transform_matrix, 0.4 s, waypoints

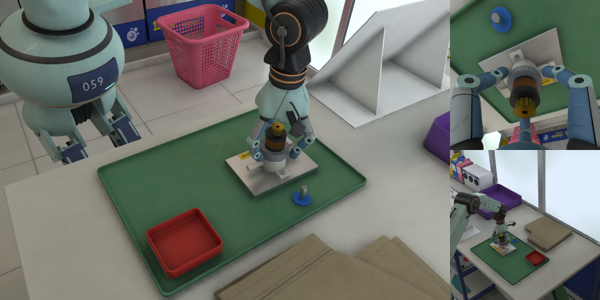R 572 52 62, -1 0 -100, -95 -30 1, 62, tips 0 -38 146, 35 19 146, -34 20 146. Camera 822 -419 531, -46 58 -68, 77 64 3
matrix: 0.303 -0.953 -0.007 0.572 -0.953 -0.303 -0.003 0.052 0.001 0.008 -1.000 0.062; gripper: 0.062; thumb: 0.000 -0.038 0.146; index: 0.035 0.019 0.146; middle: -0.034 0.020 0.146

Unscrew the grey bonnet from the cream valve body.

matrix: 0.305 -0.952 -0.007 0.572 -0.952 -0.305 -0.003 0.052 0.001 0.008 -1.000 0.062; gripper: 0.052; thumb: 0.000 -0.036 0.146; index: 0.028 0.016 0.146; middle: -0.029 0.017 0.146
